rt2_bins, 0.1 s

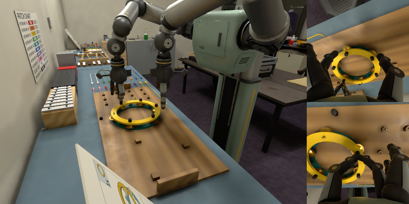R 575 -72 895, 0 0 -100, -4 -100 0, 0, tips 0 -7 144, 23 78 145, 0 3 146, -23 78 145. L 429 76 922, -2 -3 -100, 47 88 -3, 100, tips 0 60 145, 23 -103 129, 0 -58 147, -23 -102 129. Base. Camera 769 685 1239, -39 -81 -43, -90 44 0

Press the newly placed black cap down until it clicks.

0 128 128 128 128 128 128 254 128 118 134 128 134 125 128 142 139 128 134 125 128 128 128 128 128 128 52 128 128 128 128 128 128 128 128 128 128 128 128 128 128 128
